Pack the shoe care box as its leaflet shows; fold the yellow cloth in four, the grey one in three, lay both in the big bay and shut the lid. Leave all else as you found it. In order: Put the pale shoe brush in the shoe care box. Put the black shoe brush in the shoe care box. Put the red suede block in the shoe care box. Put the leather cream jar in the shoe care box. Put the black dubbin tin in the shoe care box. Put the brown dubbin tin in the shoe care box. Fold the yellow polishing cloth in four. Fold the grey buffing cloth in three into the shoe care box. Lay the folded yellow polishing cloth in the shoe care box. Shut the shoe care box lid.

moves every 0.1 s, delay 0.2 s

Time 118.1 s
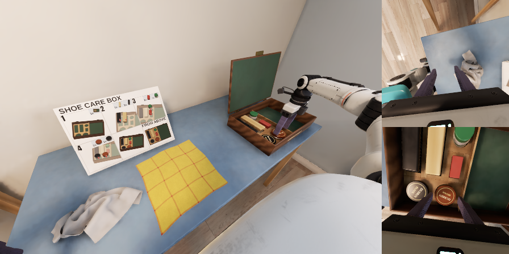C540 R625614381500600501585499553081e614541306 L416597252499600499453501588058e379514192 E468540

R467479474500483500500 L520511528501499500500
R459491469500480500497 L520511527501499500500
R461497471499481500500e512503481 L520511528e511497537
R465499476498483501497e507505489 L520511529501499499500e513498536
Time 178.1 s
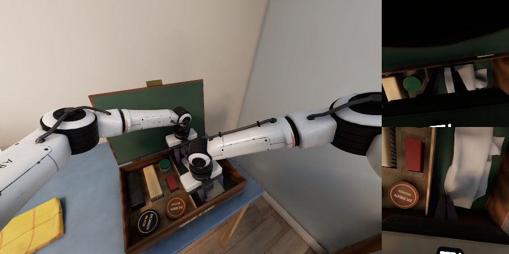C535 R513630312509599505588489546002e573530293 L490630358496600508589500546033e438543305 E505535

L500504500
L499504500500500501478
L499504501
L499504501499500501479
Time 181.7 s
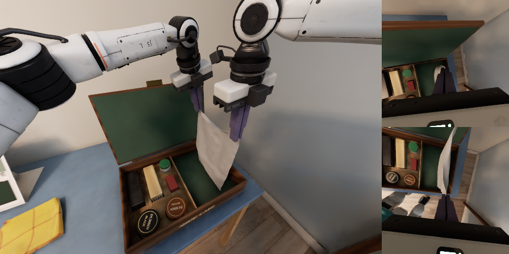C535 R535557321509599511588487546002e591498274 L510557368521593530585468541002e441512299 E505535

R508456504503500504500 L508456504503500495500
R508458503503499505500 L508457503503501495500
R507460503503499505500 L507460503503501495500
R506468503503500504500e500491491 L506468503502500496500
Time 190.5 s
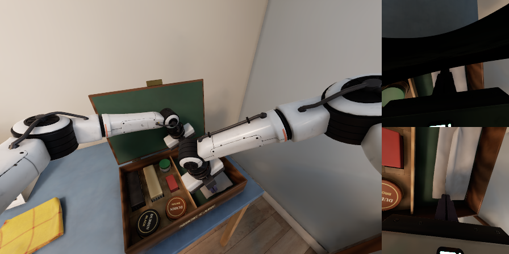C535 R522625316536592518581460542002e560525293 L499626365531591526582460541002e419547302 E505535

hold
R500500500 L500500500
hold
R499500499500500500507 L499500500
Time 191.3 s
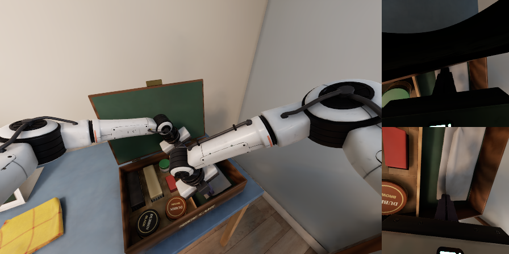C535 R519627315537591520580458542017e557526293 L497627363533590527581458541002e415547301 E505535

R488485494 L487496493
R489473495e496484496 L485489492500500500507
R492464496e500477494 L488475494
R497458497e506475493 L494463496e491479496
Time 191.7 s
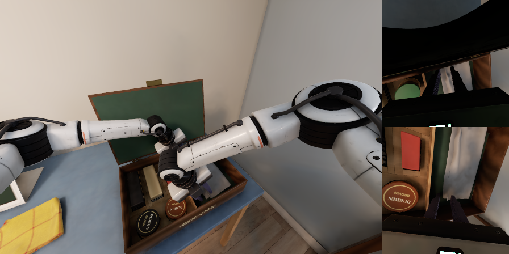C535 R514622312538591520580458542034e554523292 L491625360533590527581458540034e408545298 E505535

R503457495499502503500e518475493 L497457497499500500500
R509461493498504506500e529478493 L495457494498497501500
R516474490497507509500e540485493 L487463482493488502500
R522488487496509512503 L478472469488479502503
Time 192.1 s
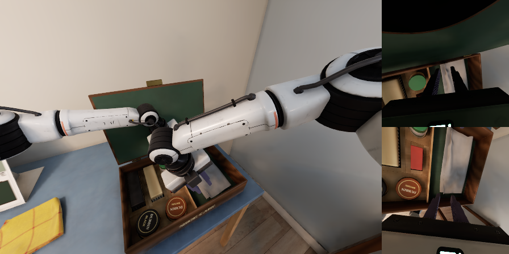C535 R514604310535592518582461541034e561512289 L488609358533590527581458541034e405536296 E505535

R528494485496511513500 L472483462485472503500
R531496483496512513500 L469493458483468504505
R530497484496511511500 L467499460485467503500
R529497486497511508500 L467500465487468503500
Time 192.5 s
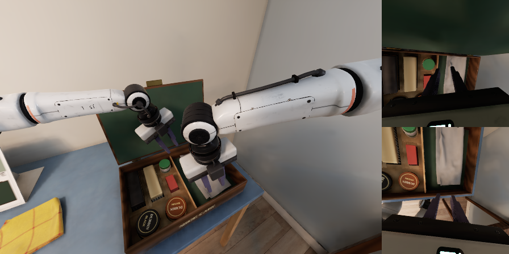C535 R524598304519598510593479529034e586511284 L478598344522596520562471573039e398528291 E505535

R529496486498511506500e540501477 L469500471489471503500
R531496485498511505500 L471501476492474502504
R533496484498512504500 L468502476492471502500e481497482
R534496485499512502503 L463503476492467502500e479498479
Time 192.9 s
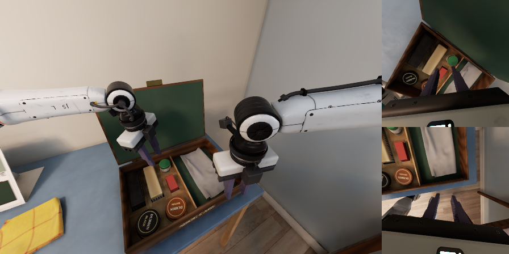C535 R538596297507600504599493514037e606513273 L464597330511599511522487597043e390527285 E505535

R532496486500511501500 L465502480494470502500
R530496487500511500500 L468503483496473501503
R533496486499512499500 L466505484497472501500
R535495485500512499500 L462506484497469501500
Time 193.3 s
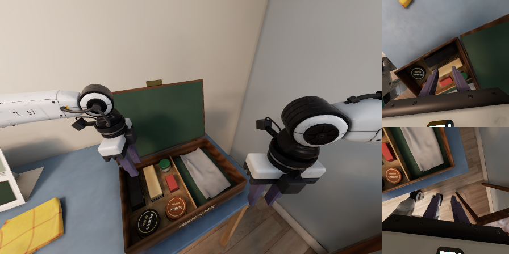C535 R552594291503600503600497496040e620516260 L449598320506600505476496597046e381528275 E505535

R533495486500511500500 L462506485497469500500
R531496487500511500500 L464506487498471499503
R535496485499512501500 L465507489498472500500
R539494483498514502500 L465508489498472500500
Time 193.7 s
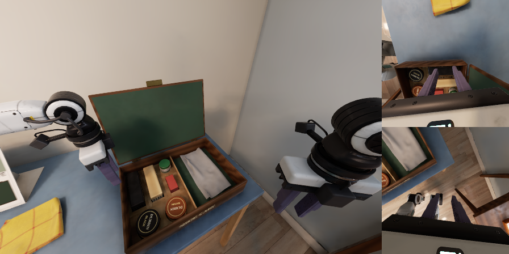C535 R567592285503600502598498478040e631522244 L432601313504600503435500576049e371533261 E505535

R534495484498512502500 L462509487499470500500
R524497489499508501500 L460510487499469500500
R512498495499505500500 L464511489499472500500
R504499499 L468510490499475500500
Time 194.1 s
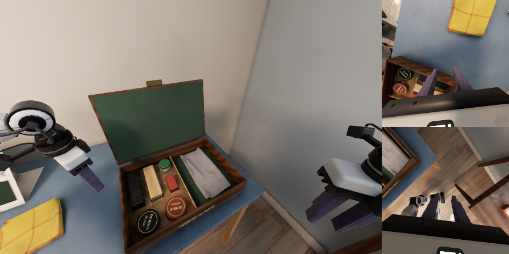C535 R582590278499600501592501460040e637533226 L416604308504600503408502539049e365539246 E505535

L465512488498472500500
L459515484498467501500e498513468
L457517482498464502500e499515467
L459517482498465502500
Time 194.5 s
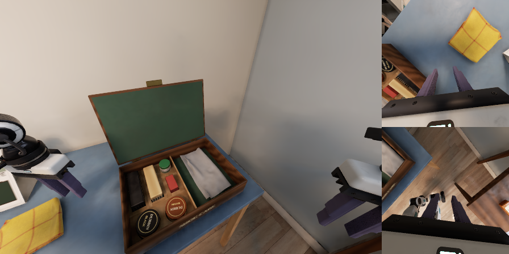C535 R584590277499600500591500458040e638533225 L400610303503600502400503496049e363545232 E505535

L467514485498473502500
L476510489498481501500
L488505494499490501500
hold
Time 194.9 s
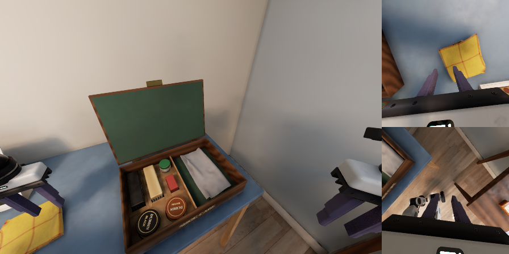C535 R584590277500600500591500458040e638533225 L384617295501600500413501451049e364549222 E505535

hold
hold
hold
hold
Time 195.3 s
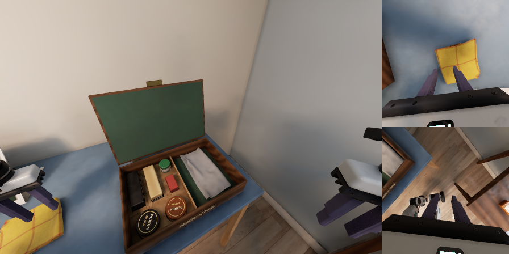C535 R584590277500600500591500458040e638533225 L382617294500600500416500446049e364549221 E505535

L500512503500495500505
L500523505500490500500
L499525503500492500500
L499523501501496500500
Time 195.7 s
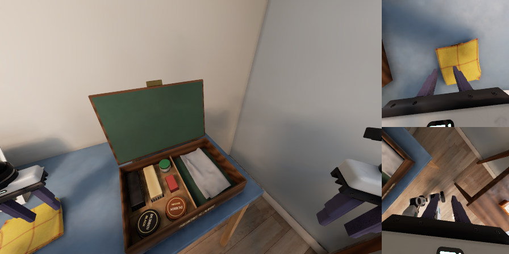C535 R584590277500600500591500458040e638533225 L382623295500600500420500440049e363548223 E505535

L500520501
L500517500e500501502
L500510500500500500500e500502501
L500503500500500500487e500501501
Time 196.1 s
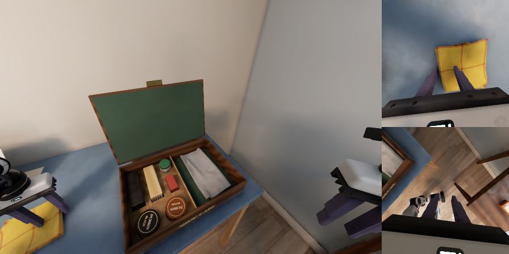C535 R584590277500600500591500458040e638533225 L382632296500600500422500437054e363547225 E505535

Le500501499
L499502499500500499473
L497502498
L496502496500500500462
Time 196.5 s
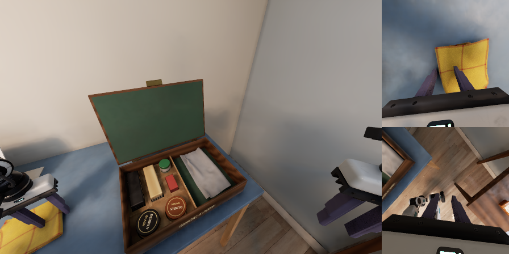C535 R584590277500600500591500458040e637533225 L381632296500600500423500437051e363547225 E505535

L496502495
L495502495500500499493
L494502494500500499493
L494502494500500500495
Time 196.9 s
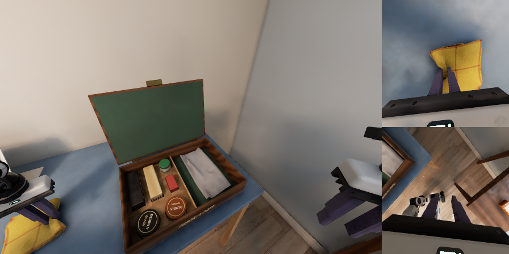C535 R584590277500600500591500458040e637533225 L379632294500600500423500437011e363548223 E505535

L494502495500500500495
L495502495499500500495
hold
L498502498
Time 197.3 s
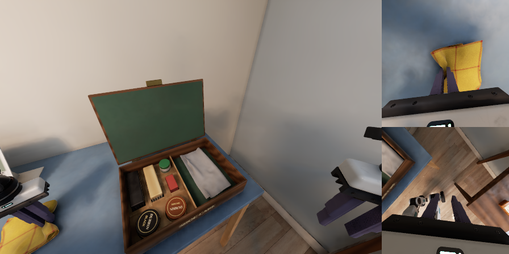C535 R584590277500600500591500458040e637533225 L377632293500600500423500437008e364549220 E505535

L498502498500500500500
hold
hold
L499491498500500501500
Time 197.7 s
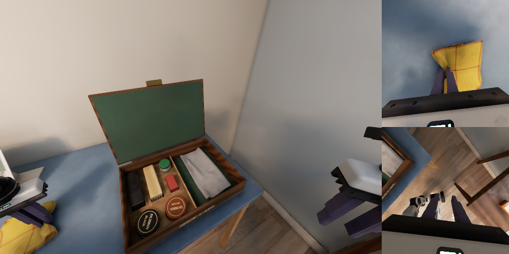C535 R584590277500600500591500458040e637533225 L377632292500600501423501437008e364549219 E505535

L497478497501500501500
R500500500 L496466497502500501500e503507487
L497457497503500501500
L498453497503500502500
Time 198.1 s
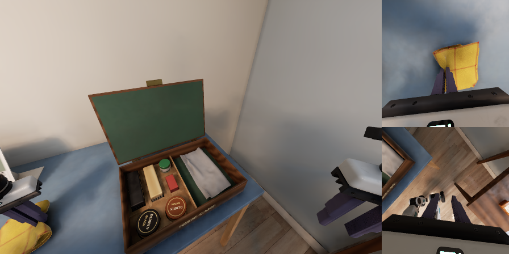C535 R584590277500600500591500458040e638533225 L376623291499600503423501437005e365551215 E505535

L499452497503500502500
L501450498503500501500e500504500
L504451498504500500500e499501502
Re500498500 L507457499504500499500e498497505
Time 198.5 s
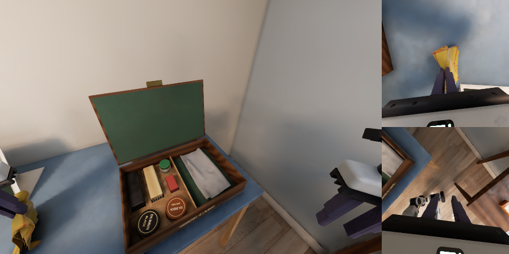C535 R584590277500600500591500458040e638533225 L375601290496600509423503437005e365553212 E505535

L509462500503501499500e498496508
L511466502503502499500e498496512
L516469504503504499500e497497513
L527469508503508500500
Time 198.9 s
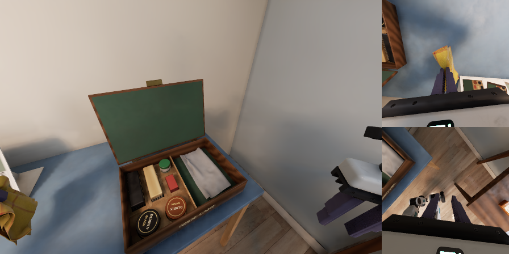C535 R584590277500600500591500458040e638532225 L379584290498599515422508438005e365551215 E505535

L538472511502513501500
L545480514501518502500
L549488517501521503500
L551493518501523504500
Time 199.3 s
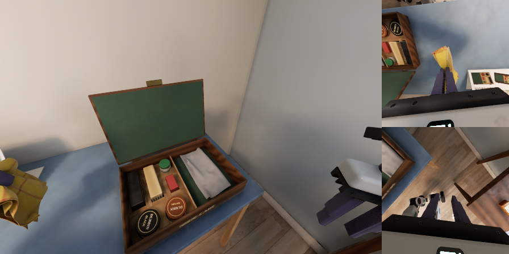C535 R584590277500600500591500458040e638532225 L392572294499598519413508451005e363547223 E505535

L552496518500523504500
L552498519500523503500
L551498520500522504500e514476546
L550498521500521504500e519474546
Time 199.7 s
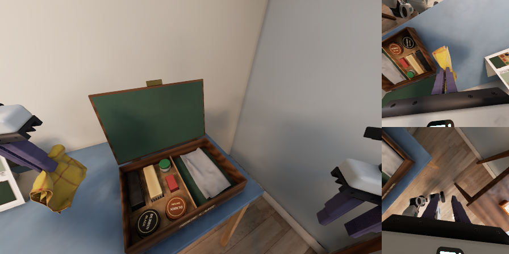C535 R584590277500600500591500458040e637532225 L418569303499598519401501488005e366535247 E505535

L549499522500521505500
L549500523501520505500
L548500524501519505500
L546500525501519505500
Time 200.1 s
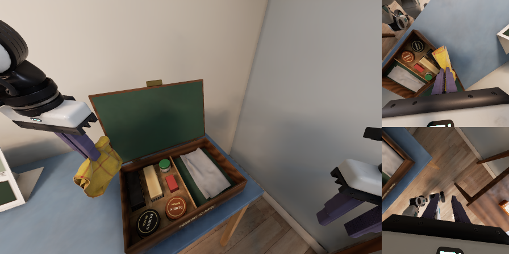C535 R584590277500600500591500458040e638532225 L440569312496598519402492520005e377525269 E505535

L546501526501518505500e540485536
L545501527501517506500
L544500528501516506500
L544501528502516506500
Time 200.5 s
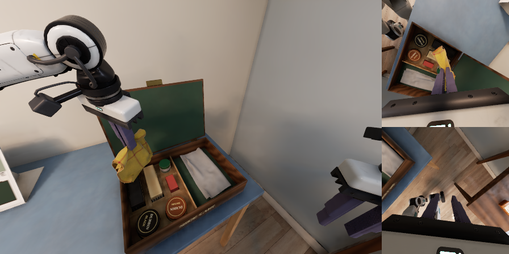C535 R584590277500600500591500458040e638532225 L461569323493598521413484546005e396518286 E505535

L544502528502516506500
L544501529502516506490
L544501530502516506500
L544502530502515506500
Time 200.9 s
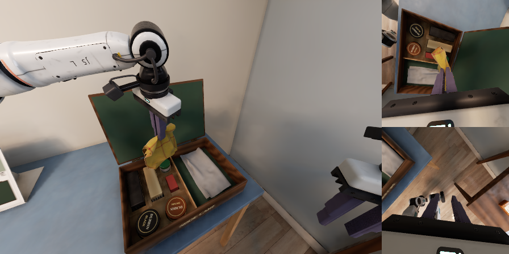C535 R584590277500600500591500458040e637532225 L481570335488596524428475565005e417515297 E505535

L543502529502515506500
L539506530503515506500
L531512530503513506500
L516520527505508505500
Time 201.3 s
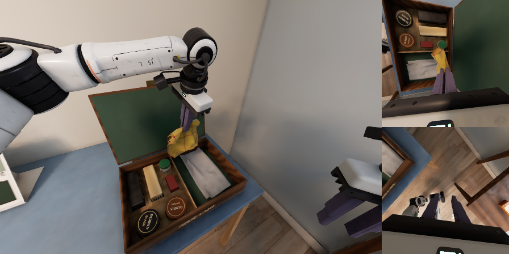C535 R584590277500600500591500458040e637532225 L498571346485595527446469578005e435515301 E505535

L503527523506504504500
L496531517505502503500
L495532511504501501500
L497532504
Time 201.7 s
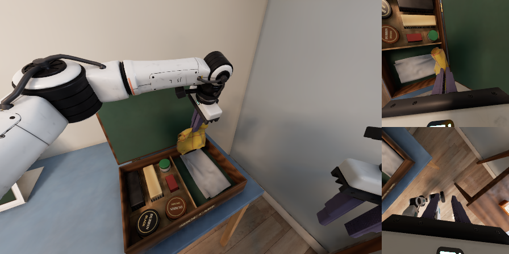C535 R584590277500600500591500458040e638532225 L504583357481591536458460581005e449522302 E505535

L501531496
L508525484500500501500
L514519475
L515518471
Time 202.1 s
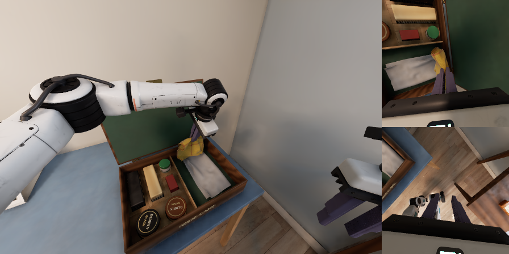C535 R584590277500600500591500458040e638532225 L505596355481591538458458580005e448528304 E505535

L514519471
L514520473
L514521474500500499500
L512523477500500498500
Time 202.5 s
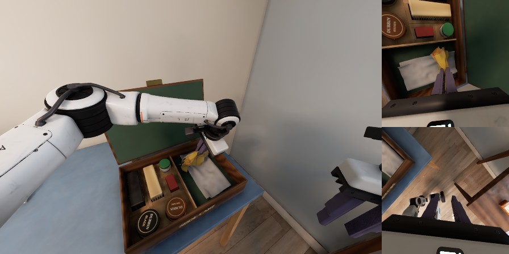C535 R584590277500600500591500458040e638532225 L511604343480590538458457580005e452531304 E505535

L510525480501501497500e506507500
L510526481501501497500e504508500
L510525483502501496500e502514501
L508523485502501497500e503512500
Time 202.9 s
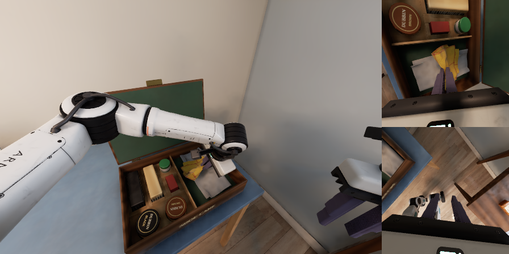C535 R584590277500600500591500458040e638532225 L516615333484591539457458580005e455535304 E505535

L506518488501501497500e502509500
L503509494
hold
L500501500
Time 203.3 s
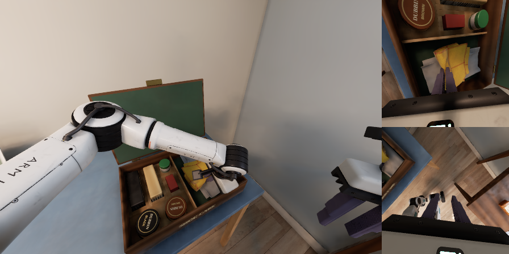C535 R584590277500600500591500458040e637532225 L519623328488590541456458579005e455540304 E505535

hold
L501500499500500500517
L502503495497500499500
L505506489493500498521
L509506484487500496500
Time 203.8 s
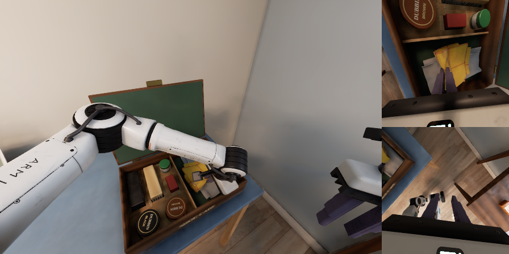C535 R584590277500600500591500458040e638532225 L519624328488590541456458579005e456540304 E505535

L512503484482500495494
L512491495487500496500
L512479508495501499487
L513479519
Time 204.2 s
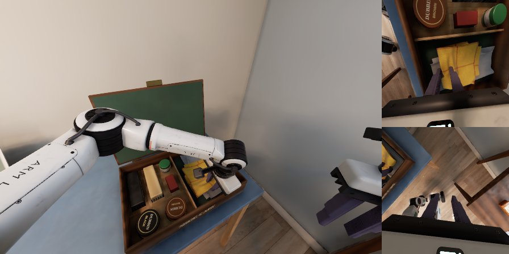C535 R584590277500600500591500458040e638532225 L523625322494598521454479586026e455543304 E505535

L512488525500500500484
L511499525
L508509521
L505517513
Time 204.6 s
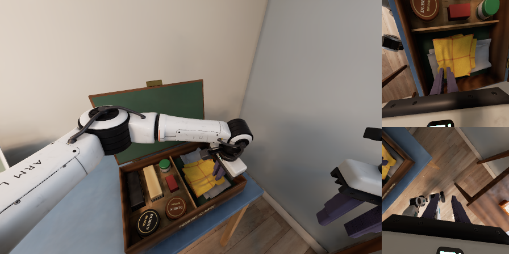C535 R584590277500600500591500458040e637532225 L529618331494598519454481587009e461541303 E505535

L502520505
L500520501
L499518500
L500510500
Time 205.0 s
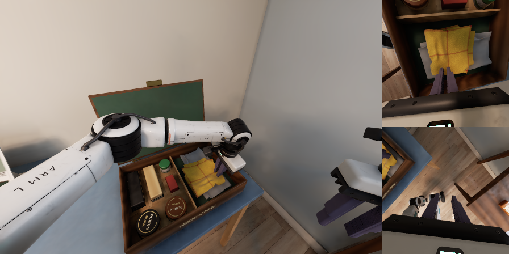C535 R584590277500600500591500458040e638532225 L531625335494598519454481587009e464546302 E505535

hold
hold
hold
L500491499500500500505
L499478498500500500511
